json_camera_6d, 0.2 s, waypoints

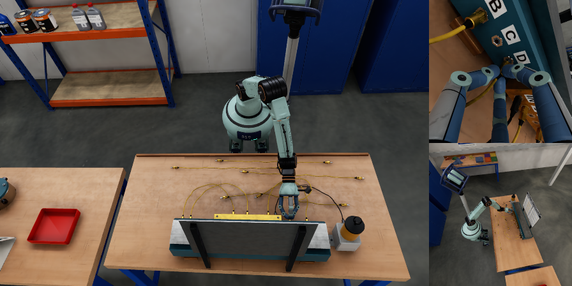R 341 330 1299, -1 98 -18, -92 -8 -39, 5, tips 0 -10 147, 9 5 147, -11 4 146. Base. Camera 1310, -10 -62 -78
{"arm": {"position": [0.341, 0.330, 1.299], "rotation": [0.399, -0.159, -0.903, -0.917, -0.080, -0.391], "gripper": 0.005, "thumb": [0.000, -0.010, 0.147], "index": [0.009, 0.005, 0.147], "middle": [-0.011, 0.004, 0.146]}, "base": [0.000, 0.000, 0.000]}

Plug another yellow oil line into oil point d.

{"arm": {"position": [0.339, 0.332, 1.295], "rotation": [0.397, -0.164, -0.903, -0.918, -0.084, -0.388], "gripper": 0.002, "thumb": [0.000, -0.007, 0.146], "index": [0.009, 0.005, 0.146], "middle": [-0.008, 0.005, 0.146]}, "base": [0.000, 0.000, 0.000]}
